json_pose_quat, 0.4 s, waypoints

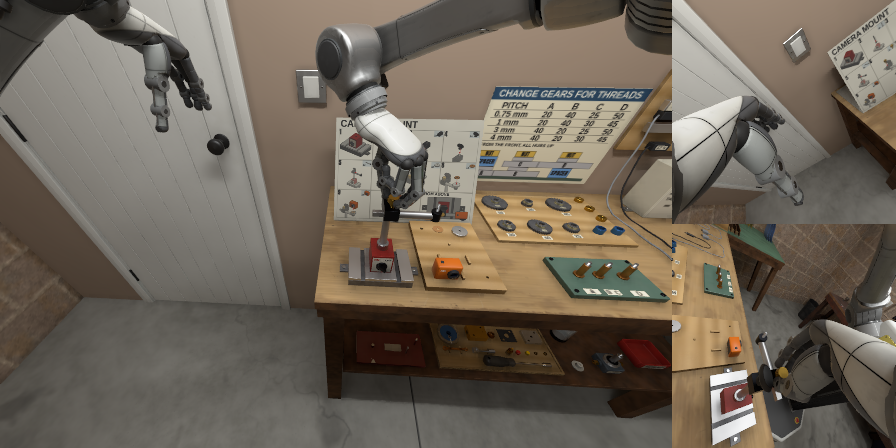R 528 -78 232, 0 0 -100, -66 -75 0, 14, tips 16 35 133, 26 65 134, 6 67 134, -11 44 67. L 586 293 354, 0 0 -100, -100 0 0, 104, tips 9 10 133, 25 -112 135, 7 -113 135, -11 -113 131. Base. Camera 141 6 485, 77 4 -64, 5 -100 0
{"right": {"position": [0.528, -0.078, 0.232], "rotation": [0.002, 0.935, -0.355, 0.000], "gripper": 0.014, "thumb": [0.016, 0.035, 0.133], "index": [0.026, 0.065, 0.134], "middle": [0.006, 0.067, 0.134], "ring": [-0.011, 0.044, 0.067]}, "left": {"position": [0.586, 0.293, 0.354], "rotation": [0.001, 0.707, -0.707, 0.000], "gripper": 0.104, "thumb": [0.009, 0.010, 0.133], "index": [0.025, -0.112, 0.135], "middle": [0.007, -0.113, 0.135], "ring": [-0.011, -0.113, 0.131]}, "base": [0.000, 0.000, 0.000]}

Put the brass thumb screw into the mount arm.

{"right": {"position": [0.527, -0.078, 0.232], "rotation": [-0.001, 0.999, 0.032, 0.001], "gripper": 0.018, "thumb": [0.016, 0.033, 0.133], "index": [0.026, 0.067, 0.135], "middle": [0.006, 0.068, 0.134], "ring": [-0.011, 0.044, 0.069]}}
